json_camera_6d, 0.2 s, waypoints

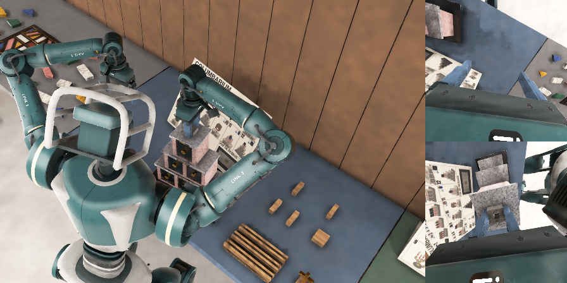R -64 -39 1323, -4 65 76, -51 64 -58, 32. L -322 -168 1489, -4 65 76, -86 -41 31, 104. Base. Camera 1308, 4 -65 -75
{"right": {"position": [-0.064, -0.039, 1.323], "rotation": [0.862, 0.408, -0.301, -0.505, 0.639, -0.580], "gripper": 0.032}, "left": {"position": [-0.322, -0.168, 1.489], "rotation": [-0.510, 0.635, -0.580, -0.859, -0.410, 0.307], "gripper": 0.104}, "base": [0.000, 0.000, 0.000]}

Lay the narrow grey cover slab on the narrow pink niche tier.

{"right": {"position": [-0.064, -0.039, 1.322], "rotation": [0.862, 0.408, -0.300, -0.505, 0.639, -0.581], "gripper": 0.000}, "left": {"position": [-0.323, -0.168, 1.489], "rotation": [-0.510, 0.636, -0.579, -0.859, -0.410, 0.306], "gripper": 0.104}, "base": [0.000, 0.000, 0.000]}
